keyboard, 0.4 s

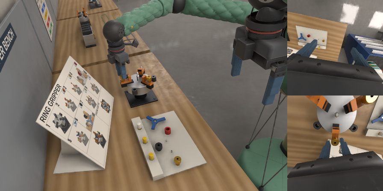R -155 533 870, 0 100 0, 55 0 -83, 31. L 216 311 419, 0 100 0, 24 0 -97, 110. Camera 686, -6 61 79, 99 10 0

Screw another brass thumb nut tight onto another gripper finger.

R> d1 x31
